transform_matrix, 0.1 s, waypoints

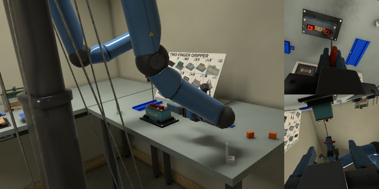R 355 -135 921, 22 98 0, -98 22 0, 80. L 432 70 991, 0 0 -100, 12 99 0, 16. Base. Camera -410 -699 1238, 68 68 -27, 68 -72 -10
right matrix: -0.002 -0.975 0.222 0.355 0.003 0.222 0.975 -0.135 -1.000 0.003 0.002 0.921; gripper: 0.080
left matrix: -0.993 0.122 -0.003 0.432 0.122 0.993 -0.001 0.070 0.002 -0.002 -1.000 0.991; gripper: 0.016
base: 0.000 0.000 0.000

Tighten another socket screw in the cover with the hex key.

right matrix: -0.001 -0.972 0.235 0.355 0.001 0.235 0.972 -0.134 -1.000 0.002 0.001 0.921
left matrix: -0.989 0.148 -0.003 0.432 0.148 0.989 -0.001 0.070 0.003 -0.002 -1.000 0.991; gripper: 0.009
base: 0.000 0.000 0.001
